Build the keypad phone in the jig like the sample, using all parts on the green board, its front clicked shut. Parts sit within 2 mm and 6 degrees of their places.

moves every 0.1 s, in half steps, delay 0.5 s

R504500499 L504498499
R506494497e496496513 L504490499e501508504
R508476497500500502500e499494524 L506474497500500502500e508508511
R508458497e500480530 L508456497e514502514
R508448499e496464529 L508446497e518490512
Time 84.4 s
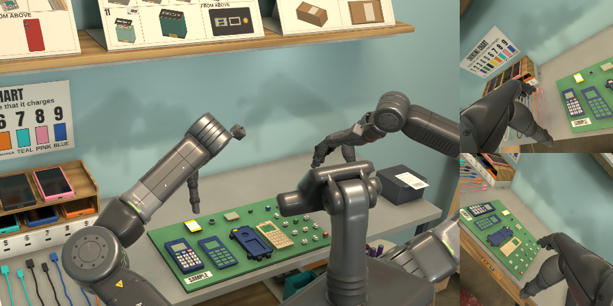C528 R572654519500600500431500572096t515488623i521606624m504606625r487607622l472604602e660629475 L479657487500600500569500428096t515512623i521394624m504394625r487393622l472396602e453644414

R504450499e493454523 L504448499500500500500e517480506
R500458502e493452519 L500458502e512478498
R500472502e494454517 L498472502e507478493
R501490504500500498500e494474515 L501490504e501492496
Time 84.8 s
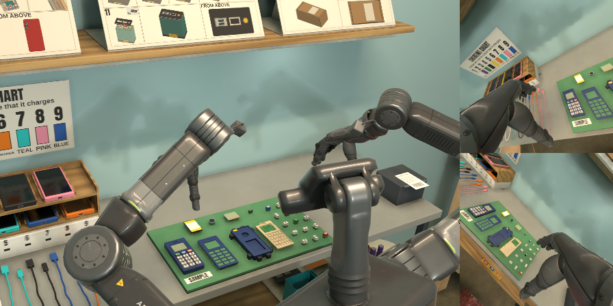C528 R572651519499600500431500572096t515488623i521606624m504606625r487607622l472604602e661630477 L479654486500600500569500428096t515512623i521394624m504394625r487393622l472396602e454644415

Re492490511
L502504502
L502496500500500500500
hold
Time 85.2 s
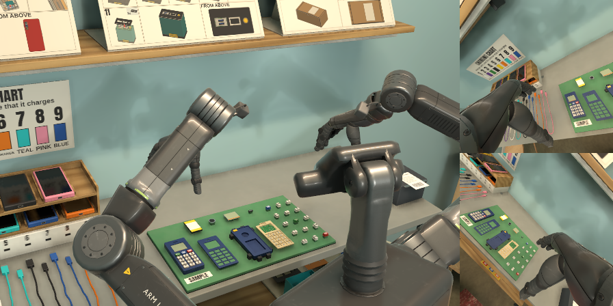C528 R572641519499600500431500572096t515488623i521606624m504606625r487607622l472604602e661623481 L479644486500600500569500428096t515512623i521394624m504394625r487393622l472396602e458640417

hold
B502501495
B506505482
B512511463
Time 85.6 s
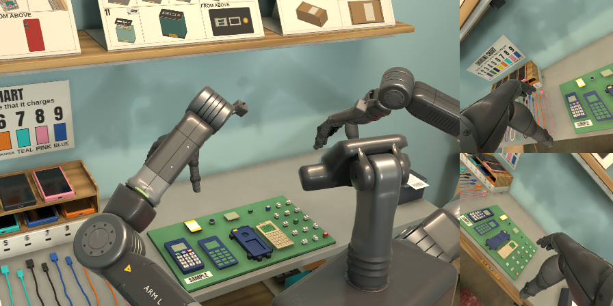C528 R571641520501600500431500572096t515488623i521606624m504606625r487607622l472604602e661621483 L479644487500600500569500428096t515512623i521394624m504394625r487393622l472396602e458639417

B518515448
B521517440
B521517441
B518515448
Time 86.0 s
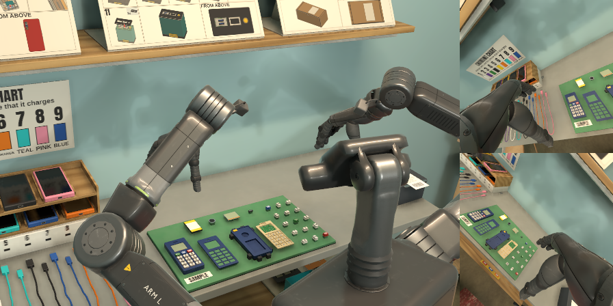C528 R572640519500600500432500573096t515488623i521606624m504606625r487607622l472604602e661621483 L479643487500600500568500427096t515512623i521394624m504394625r487393622l472396602e458639417

B512510464
B505505483
hold
hold
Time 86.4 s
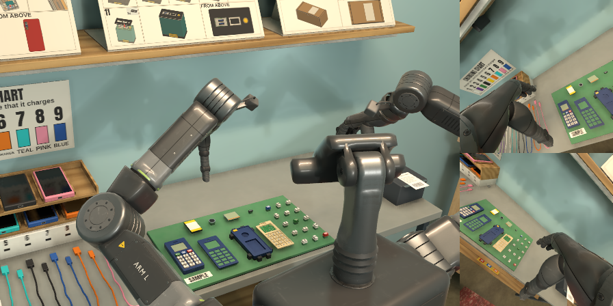C528 R582641519500600500443500582096t515488623i521606624m504606625r487607622l472604602e663620471 L486643501500600500557500418096t515512623i521394624m504394625r487393622l472396602e453639432

hold
hold
hold
hold
